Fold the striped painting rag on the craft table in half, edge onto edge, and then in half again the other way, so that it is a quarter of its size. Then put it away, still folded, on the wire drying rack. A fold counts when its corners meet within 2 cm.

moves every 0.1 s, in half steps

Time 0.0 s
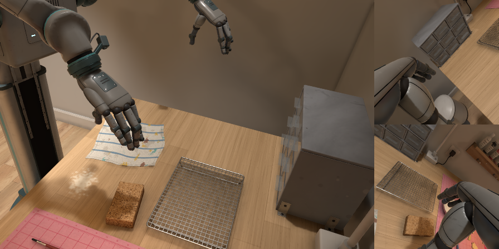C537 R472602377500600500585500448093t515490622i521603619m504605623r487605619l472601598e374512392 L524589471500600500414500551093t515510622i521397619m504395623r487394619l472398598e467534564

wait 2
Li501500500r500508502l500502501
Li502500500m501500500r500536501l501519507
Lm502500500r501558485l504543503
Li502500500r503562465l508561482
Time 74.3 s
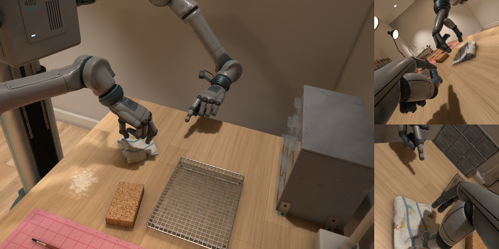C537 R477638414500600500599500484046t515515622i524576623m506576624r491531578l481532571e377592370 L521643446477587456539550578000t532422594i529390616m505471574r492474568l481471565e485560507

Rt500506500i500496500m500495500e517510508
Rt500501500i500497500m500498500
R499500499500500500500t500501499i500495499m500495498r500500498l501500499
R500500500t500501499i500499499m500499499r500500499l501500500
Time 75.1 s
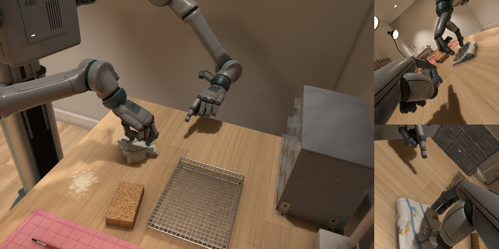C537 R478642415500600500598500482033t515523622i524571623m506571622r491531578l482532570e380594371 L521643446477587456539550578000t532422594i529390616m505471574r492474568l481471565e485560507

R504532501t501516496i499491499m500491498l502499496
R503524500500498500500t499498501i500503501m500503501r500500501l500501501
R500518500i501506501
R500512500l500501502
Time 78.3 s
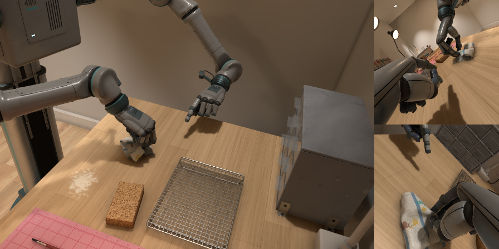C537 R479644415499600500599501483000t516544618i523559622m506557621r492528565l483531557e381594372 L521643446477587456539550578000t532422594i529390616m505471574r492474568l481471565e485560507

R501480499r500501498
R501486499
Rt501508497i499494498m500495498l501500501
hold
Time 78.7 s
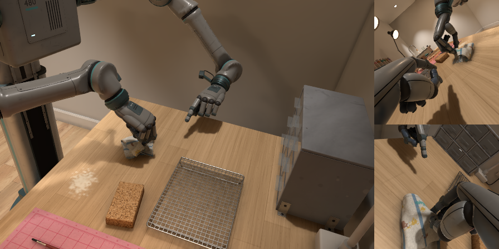C537 R479641414499600500599501483000t516544618i523559622m505556621r492529564l483531556e381593371 L521643446477587456539550578000t532422594i529390616m505471574r492474568l481471565e485560507

hold
hold
R499498499499500484500m500495498
R497498497494502469500
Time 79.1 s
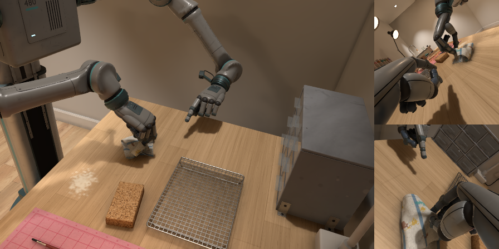C537 R480641414504600499598496483000t516544618i523559622m506556621r492529564l483531556e380593371 L522643446477587456539550578000t532422594i529390616m505471574r492474568l481471565e485560507

R496500496494502463500e450524499
R497502497496500465500
R499508496496498476500
R501514496497500489500
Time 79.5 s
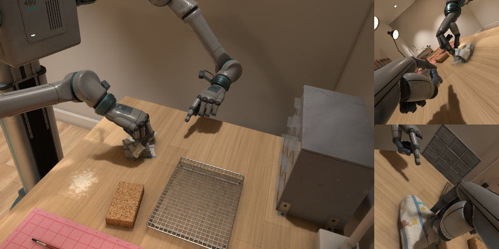C537 R480641413527596495595473484000t516545618i523559622m506556621r492529564l483531556e371597371 L521643446477587456539550577000t532422594i529390616m505471574r492474568l481471565e485560507

R503516497501500504500
R504518499504500518500
R504514499504500527500
R504510501504500527500
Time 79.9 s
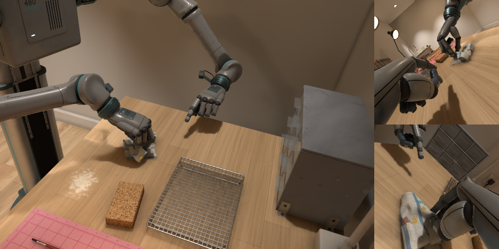C537 R480645413516599497597483483000t516544618i523559622m506556621r492529564l483531556e374596371 L521643446477587456539550578000t532422594i529390616m505471574r492474568l481471565e485560507

R503504500503500517500
hold
hold
hold
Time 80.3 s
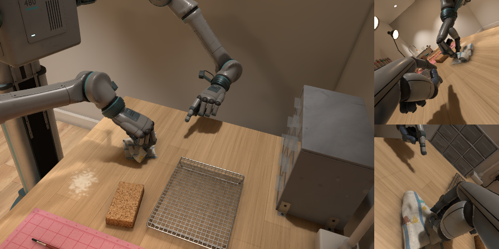C537 R480646413509600499598491483000t516544618i523559622m506556621r492529564l483531556e377595371 L521643446477587456539550578000t532422594i529390616m505471574r492474568l481471565e485560507

R501506501501500510500
R503510500503500517500t500503499i500497499m500498499r499500502l501500503
R504508501501500516500t499493502i500502501m500504501r499501507l501499507
R503504500501500510500t499487503i500506501m500508501r499502512l499501509
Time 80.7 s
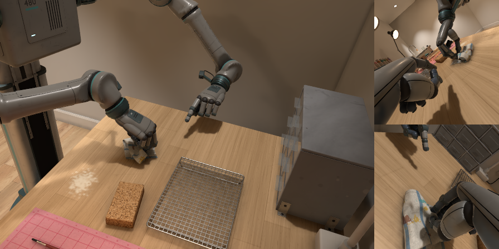C537 R480647413500600500598500483000t516543619i523559622m506557621r492529567l483531559e381595372 L521643446477587456539550578000t532422594i529390616m505471574r492474568l481471565e485560507

R500502500t499485503i500507501m501509501l499501511
Rt499490502i500505500m500506501r500502506
Ri500502500r500501503l500501502
Rl500501502
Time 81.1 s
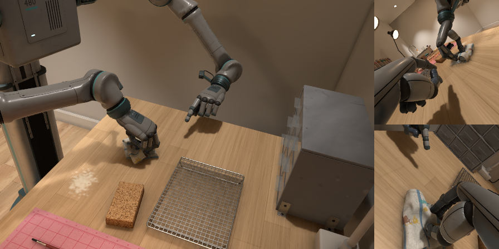C537 R480647413499600501598501483020t515530622i523565623m506565622r491531577l482532569e381594372 L521643446477587456539550578000t532422594i529390616m505471574r492474568l481471565e485560507

Rl500501502
hold
Rt500494500i500506500m501507500
R500502500499500499500t500493500i500508500m501510500l500500501
R500504500497500497500t500493500m501511500
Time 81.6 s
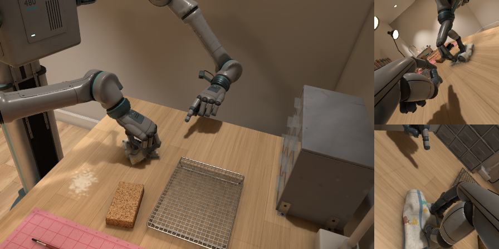C537 R480647413499600500599501483031t515525622i523571623m507572622r491531578l482532570e381594372 L521643446477587456539550578000t532422594i529390616m505471574r492474568l481471565e485560507

Rm500508500
hold
Rt500497501m500503501
Ri501500500m500501501
Rm500500501
Rt501497500m500500501
Rm500499500
Rm500499500
hold
Rt500494500i499503500m500502500
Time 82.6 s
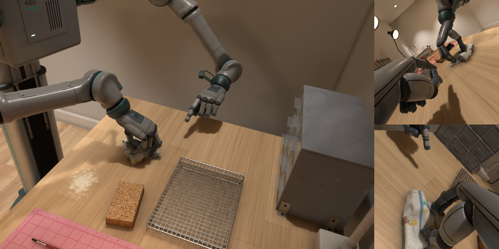C537 R480647413500600499599500483037t515522622i524573623m507575623r491531578l482532570e381595372 L521643446477587456539550578000t532422594i529390616m505471574r492474568l481471565e485560507

R500494500t500491500i499506500m499506500
R499484499t500490500m499507500
R496472496t500492500i500504500e493496496
R491466494501500499500t500500501m501500500
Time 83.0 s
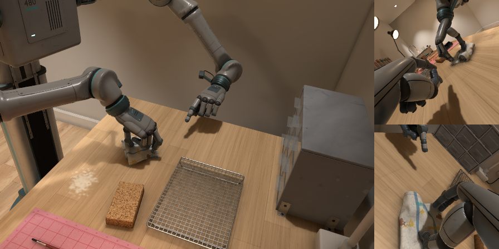C537 R480645413500600499598500483051t515513622i523578623m506581623r491531578l482532570e381594372 L521643446477587456539550578000t532422594i529390616m505471574r492474568l481471565e485560507

R486466492503502500500t500503500m501498500
R484468487t500504500
R487480493500502500500m500499500
hold
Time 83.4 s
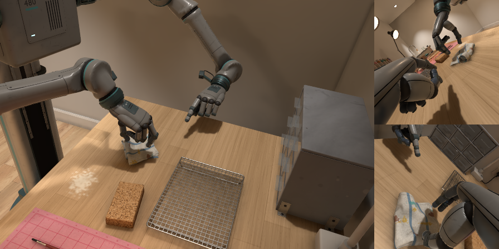C537 R477638411500600500598500481049t515515622i523579623m507579623r491531578l482532570e377591370 L521643446477587456539550577000t532422594i529390616m505471574r492474568l481471565e485560507

hold
R501500499
hold
hold
R501500499
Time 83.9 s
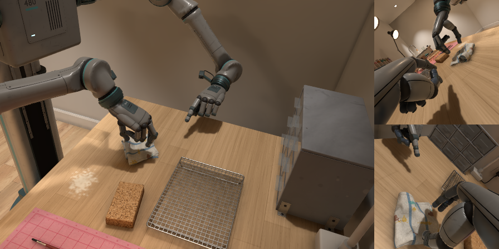C537 R477638411500600500598500481048t515516622i523579623m507579623r491531578l482532570e377591370 L521643446477587456539550578000t532422594i529390616m505471574r492474568l481471565e485560507

hold
hold
Rt500501500i500498500m500498500
R503500506500506500500t500504500i500497500m500497500r500500499
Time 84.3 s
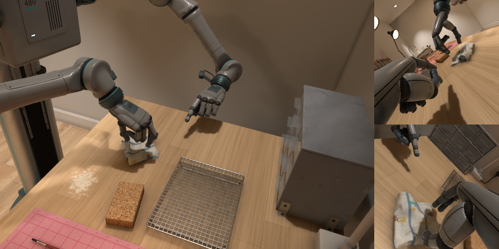C537 R477638411500600500598500481047t515516622i523578623m507579623r491531578l482532570e377591370 L521643446477587456539550578000t532422594i529390616m505471574r492474568l481471565e485560507

R507504516501516501500t500499500i500499500m500499500
R509516517501516501500t500506499i500496500m500496499
R506528511500512500500t500499500i501500500m499500500
R501532504t500505500i500497500m500497500
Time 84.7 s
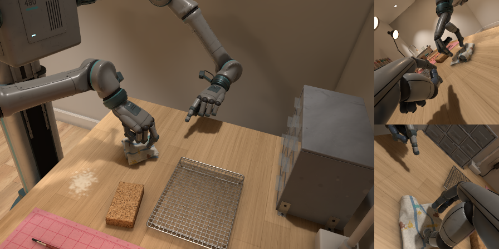C537 R479642414500600501596500471042t515519622i524576623m506576623r491531578l482532570e381593371 L521643446477587456539550578000t532422594i529390616m505471574r492474568l481471565e485560507

R501530501t500499501i500502500m500501501
R500524500i500501500m500501500
R500514500
R500508500
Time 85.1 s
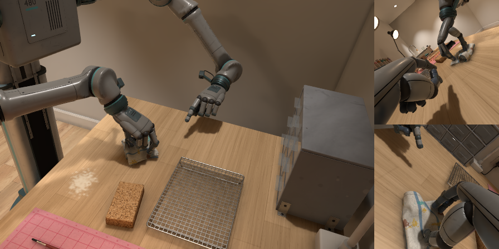C537 R479646414500600500596500471043t515519622i524577623m506577623r491531578l482532570e381594372 L521643446477587456539550578000t532422594i529390616m505471574r492474568l481471565e485560507

R500506500
R500506500t500499500
R500508500
hold
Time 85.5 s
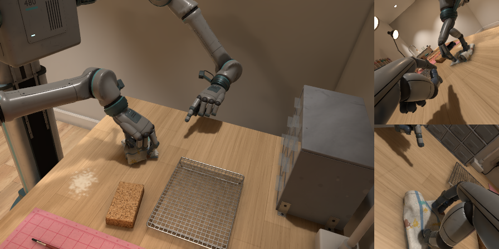C537 R479647414500600501596500471043t515519622i524577623m506577623r491531578l482532570e381595372 L521643446477587456539550578000t532422594i529390616m505471574r492474568l481471565e485560507

hold
R500504500t500498499
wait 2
Rt500499500i500499500
Rt500506500i499496500m500497500r500499498l501500499
R499506499t501513498i499492499m500493499r500499496l501499496
R499508499500500503500t501515497i499492499m500492498l502499496
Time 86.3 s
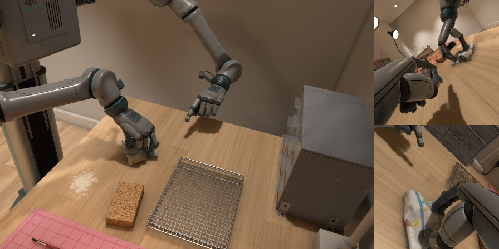C537 R479647414500600500596500471040t515520621i523575623m506575622r491531578l482532570e381595372 L521643446477587456539550578000t532422594i529390616m505471574r492474568l481471565e485560507

Rt501509498m500494499r500499496l502499496
R499508501t500501500i500497500r500499496l502500496
Rt500496502m500500501r500499496l501499496
Rt499495502r500499496
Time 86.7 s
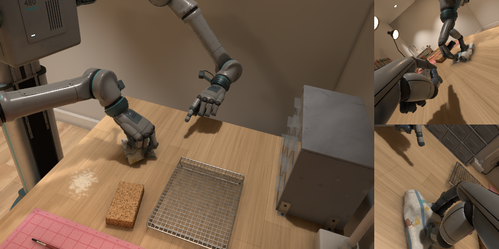C537 R479648414500600500596500471024t516530620i523569622m506569621r492530573l484531563e382595372 L521643446477587456539550578000t532422594i529390616m505471574r492474568l481471565e485560507

Rr500499496l500500499
Rm500500501r500500497l500501501
Rt500499501i499496500m499498501r500501499l500501503
Rt500501501i498493499m498495501
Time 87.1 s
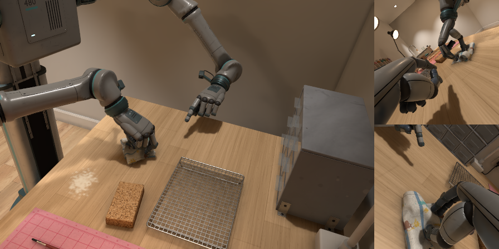C537 R479648414500600500596500471025t515527621i523567623m505568622r492530571l483531563e382595372 L521643446477587456539550578000t532422594i529390616m505471574r492474568l481471565e485560507

Ri498492499
Ri499495500
hold
Ri500502501
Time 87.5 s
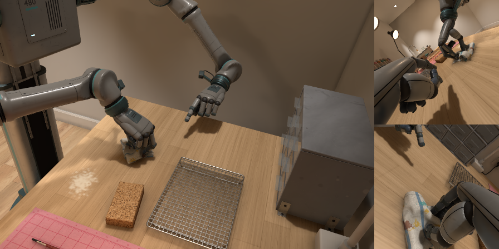C537 R479648414500600500596500471019t515528622i521562623m504564622r492530572l483531563e382595372 L521643446477587456539550577000t532422594i529390616m505471574r492474568l481471565e485560507

hold
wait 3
R500504500501500504500
R499506499503500508500
hold
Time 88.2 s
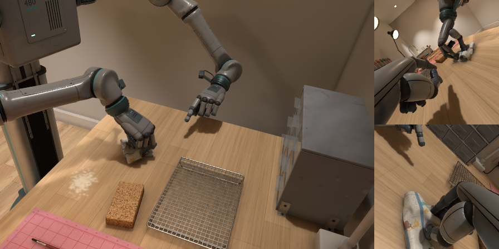C537 R479647414497600501596503471020t515529622i521563623m504564622r492530572l483531563e383594372 L521643446477587456539550578000t532422594i529390616m505471574r492474568l481471565e485560507

hold
Ri500508501m500508501
Ri499508501m500512501
Ri499510501m500512501
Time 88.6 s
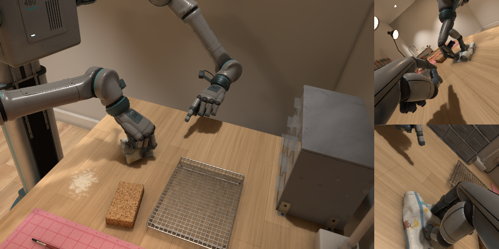C537 R479647414497600501596503471023t515528622i521567623m504567622r492530572l483531563e383594372 L521643446477587456539550577000t532422594i529390616m505471574r492474568l481471565e485560507

Ri500510500m500513501
Ri500510500m500514501
Ri500510500m500514501
Ri500510499m500512500
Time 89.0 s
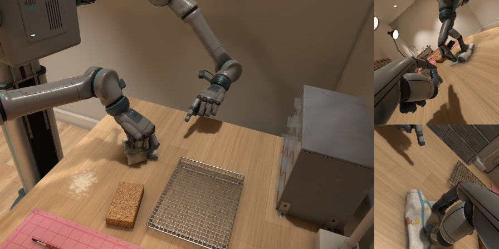C537 R479647414497600501596503471035t515529622i520577624m504580623r492530572l483531563e383594372 L521643446477587456539550577000t532422594i529390616m505471574r492474568l481471565e485560507

Ri501510499
hold
hold
R500508500i500503500
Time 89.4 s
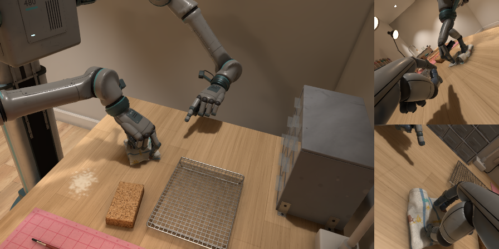C537 R479647414497600501596503471041t515529621i521585623m504585622r492530572l483531563e383594372 L521643446477587456539550578000t532422594i529390616m505471574r492474568l481471565e485560507

Rm500502501
R500508500500500500500
R499512499500500497500
R497512500500500497500
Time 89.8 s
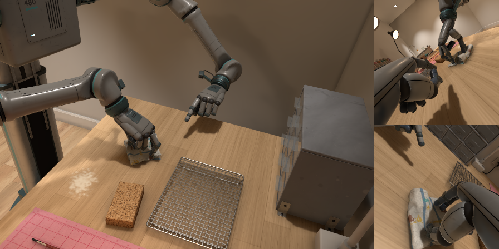C537 R479648414499600501596501471041t515529621i521586623m504585622r492530572l483531563e382594372 L521643446477587456539550577000t532422594i529390616m505471574r492474568l481471565e485560507

hold
hold
R500514500499500499500
R499514499499500496500
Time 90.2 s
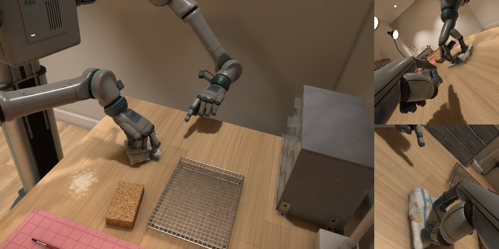C537 R479648414502600499596498471042t515529621i521586623m504586623r492530572l483531563e381595372 L521643446477587456539550577000t532422594i529390616m505471574r492474568l481471565e485560507

R499514499
hold
hold
R501514499500500503500
R501514499501500504500
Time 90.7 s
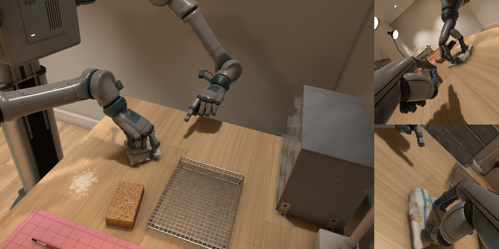C537 R479648414502600500596498471042t515529621i521587623m504586623r492530572l483531563e381595372 L521643446477587456539550577000t532422594i529390616m505471574r492474568l481471565e485560507

hold
hold
hold
Ri500493500m500488500
Ri500482500m500489501
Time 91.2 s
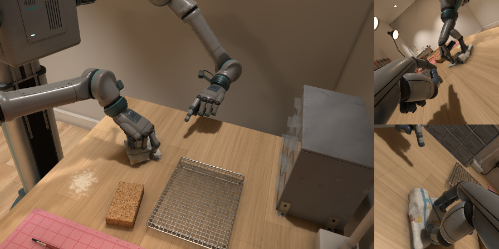C537 R479648414501600500596499471039t515529621i521584623m504582623r492530572l483531563e381595372 L521643446477587456539550577000t532422594i529390616m505471574r492474568l481471565e485560507

Rm500489501
Ri500488500m500489500
Ri500493500m500489500
hold
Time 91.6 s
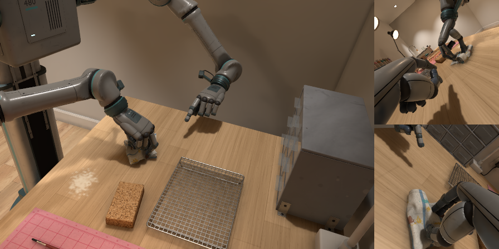C537 R479648414502600500596498471026t515528621i521568623m504570623r492530572l483531563e382595372 L521643446477587456539550577000t532422594i529390616m505471574r492474568l481471565e485560507

hold
hold
hold
Ri500489498m500492501
Ri500485497m501486496
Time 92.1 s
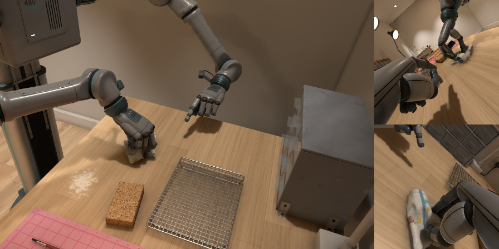C537 R479647414502600500596498471020t515528622i521562623m504564623r492530572l483531563e382595372 L521643446477587456539550577000t532422594i529390616m505471574r492474568l481471565e485560507

Rm501485495
Rm501485493
Rm500489495
hold
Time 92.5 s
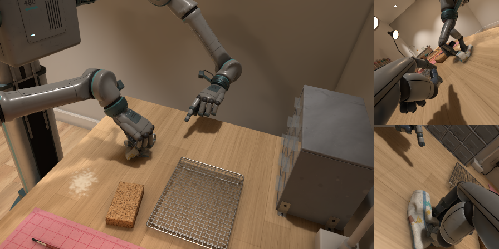C537 R479648414501600500596499471005t515530621i521552620m505548617r492530572l483531563e382595372 L521643446477587456539550577000t532422594i529390616m505471574r492474568l481471565e485560507

hold
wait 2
Rt501505502m500500501
Rt502509502
Rt502508501
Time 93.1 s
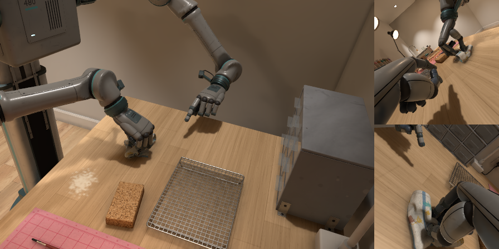C537 R479648414501600500596500471004t515531622i521552620m504547617r492530572l483531563e382595372 L521643446477587456539550577000t532422594i529390616m505471574r492474568l481471565e485560507

hold
Rt502506499
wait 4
R500514497
R500510497
R500508497
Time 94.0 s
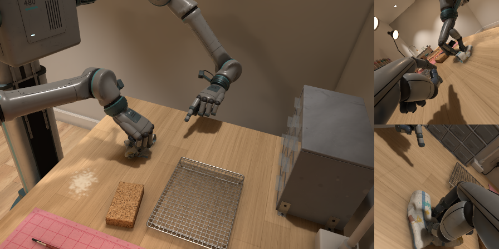C537 R479647414500600500596500471002t515533623i521553620m504548618r492530572l483531563e382594372 L521643446477587456539550577000t532422594i529390616m505471574r492474568l481471565e485560507

R501502499
R501494499
R503486497
R501478499
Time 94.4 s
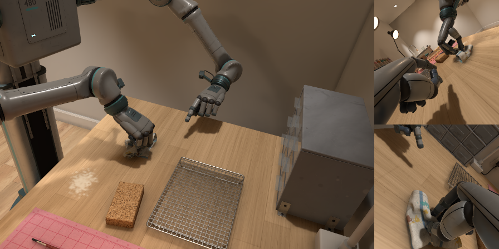C537 R479646413500600500596500471001t516534623i521553621m504548618r492530572l483531563e382594372 L521643446477587456539550578000t532422594i529390616m505471574r492474568l481471565e485560507

R500478500
R500486500
hold
hold
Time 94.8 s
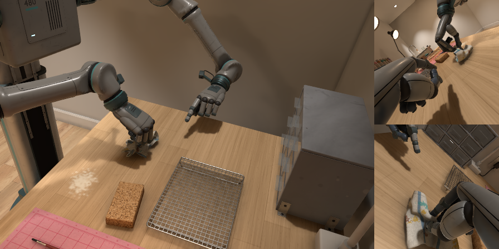C537 R479643413500600500596500471001t516534623i521553621m504548618r492530572l483531563e382592371 L521643446477587456539550578000t532422594i529390616m505471574r492474568l481471565e485559507

R500500500
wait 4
R501486501e501502501
R503470500499500499500e501496499
R504460496e503488497
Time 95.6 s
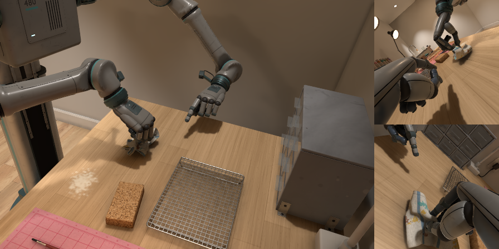C537 R479640414501600500596499471001t516534623i521553621m504548618r492530572l483531563e382592371 L521643446477587456539550578000t532422594i529390616m505471574r492474568l481471565e485560507

R507458493500500497500
R511458491499500496500
R513458487497500494500
R515462484497500494500
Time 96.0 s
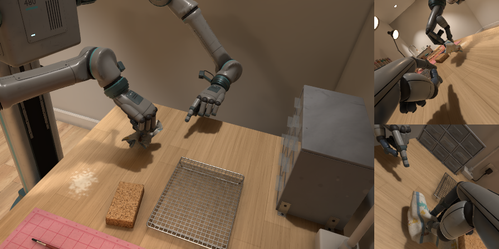C537 R481632412503600499596497471001t516534623i521553621m504548618r492530572l483531563e383588370 L521643446477587456539550578000t532422594i529390616m505471574r492474568l481471565e485560507

R515466484499500496500
R510480490500500497500
hold
hold
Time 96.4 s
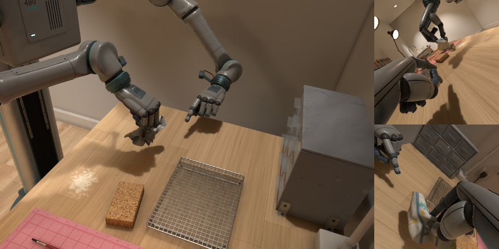C537 R484626409506600498595493471001t516534623i521553621m504548618r492530572l483531563e383586370 L521643446477587456539550578000t532422594i529390616m505471574r492474568l481471565e485560507

hold
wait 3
R515494479497500492500e494508500 L510496493500494500500
R531490455496500484500e486508497 L521492487500486500500
R538490442494500480500e486504497 L527492481499482499500
